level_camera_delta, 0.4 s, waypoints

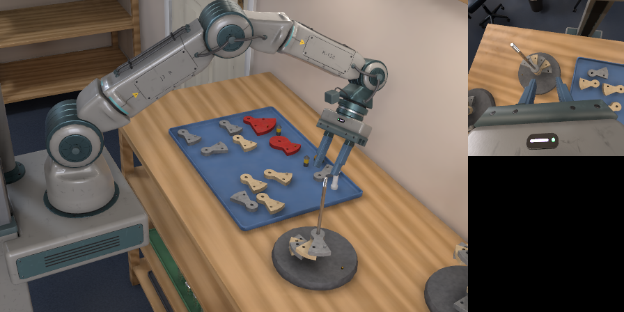R 238 820 1188, -36 82 -44, -70 7 71, 39. Base. Camera 1024, 2 56 83, 100 -3 0

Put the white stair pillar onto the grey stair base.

R507497541512554485497
